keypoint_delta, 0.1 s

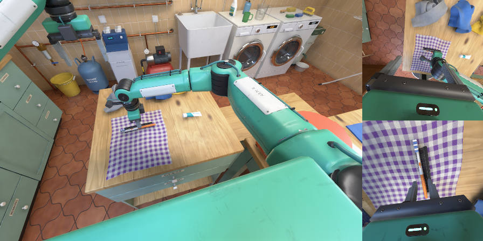R -212 558 425, 0 100 0, -28 0 96, 28. L -328 249 471, 0 100 0, 96 0 28, 110. Base. Camera 1430, 0 78 62, 100 0 0

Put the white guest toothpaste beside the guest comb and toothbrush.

R533499512505500480495500519 L501500500499500500499500500 B500500500
